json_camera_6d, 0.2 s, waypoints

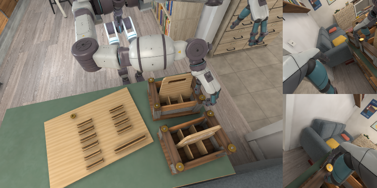R 302 10 671, 7 53 85, 52 71 -48, 41, tips 21 27 154, 34 88 155, 9 89 154. L 511 -304 684, 8 50 86, -34 -80 50, 119, tips 21 14 152, 30 -130 154, 6 -130 154. Camera 1523, -7 -50 -86
{"right": {"position": [0.302, 0.010, 0.671], "rotation": [0.852, -0.473, 0.223, 0.518, 0.705, -0.484], "gripper": 0.041, "thumb": [0.021, 0.027, 0.154], "index": [0.034, 0.088, 0.155], "middle": [0.009, 0.089, 0.154]}, "left": {"position": [0.511, -0.304, 0.684], "rotation": [-0.937, 0.333, -0.106, -0.340, -0.799, 0.496], "gripper": 0.119, "thumb": [0.021, 0.014, 0.152], "index": [0.030, -0.130, 0.154], "middle": [0.006, -0.130, 0.154]}}

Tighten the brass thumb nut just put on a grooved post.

{"right": {"position": [0.303, 0.012, 0.667], "rotation": [0.608, -0.706, 0.362, 0.786, 0.474, -0.397], "gripper": 0.041, "thumb": [0.021, 0.027, 0.154], "index": [0.034, 0.088, 0.155], "middle": [0.009, 0.089, 0.154]}, "left": {"position": [0.512, -0.304, 0.684], "rotation": [-0.937, 0.334, -0.105, -0.341, -0.800, 0.495], "gripper": 0.119, "thumb": [0.021, 0.014, 0.152], "index": [0.030, -0.130, 0.154], "middle": [0.006, -0.130, 0.154]}}
